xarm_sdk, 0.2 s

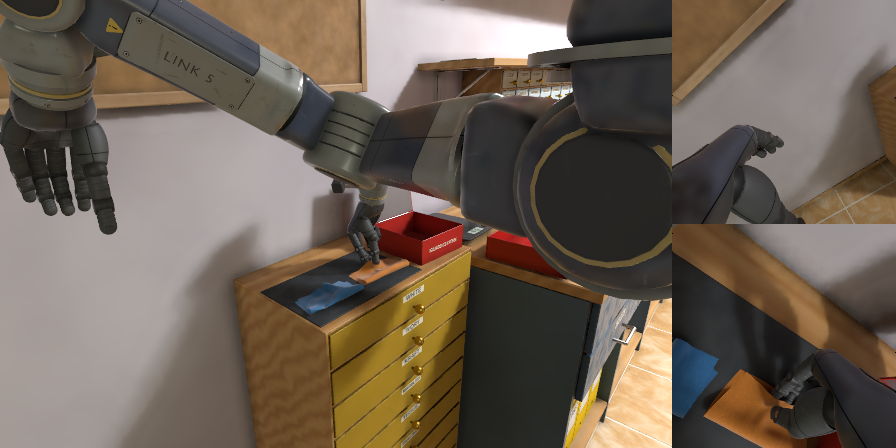R 601 -165 25, -47 5 -88, 88 -9 -47, 4, tips 15 37 125, 24 56 127, 6 58 125, -10 40 63, -21 39 56. L 540 370 285, 0 0 -100, -100 0 0, 96, tips 15 12 123, 21 -106 124, 4 -106 125, -13 -107 122, -28 -104 102. Camera 52 466 404, 68 -65 -33, -70 -71 -4
right.set_servo_cartesian([601.4, -164.7, 24.8, -151.7, 0.0, 84.1])
right.set_gripper_position(38)
right.move_thumb(15.1, 37.2, 124.8)
right.move_index(24.4, 55.6, 127.2)
right.move_middle(6.2, 57.6, 125.0)
right.move_ring(-9.9, 40.5, 62.6)
right.move_little(-21.2, 39.3, 56.3)
left.set_servo_cartesian([540.1, 370.1, 284.8, 179.9, 0.1, -90.0])
left.set_gripper_position(850)
left.move_thumb(15.1, 12.0, 123.1)
left.move_index(21.1, -105.7, 124.2)
left.move_middle(4.0, -106.2, 125.3)
left.move_ring(-12.5, -106.9, 121.5)
left.move_little(-28.1, -104.4, 102.2)

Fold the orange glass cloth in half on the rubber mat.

right.set_servo_cartesian([600.8, -164.3, 24.0, -151.5, 0.1, 84.1])
right.set_gripper_position(159)
right.move_thumb(15.1, 31.2, 123.9)
right.move_index(23.8, 65.3, 126.7)
right.move_middle(6.7, 62.2, 125.1)
right.move_ring(-9.9, 40.5, 64.6)
right.move_little(-21.2, 39.3, 58.3)
left.set_servo_cartesian([540.4, 369.9, 284.8, 179.9, 0.1, -90.0])
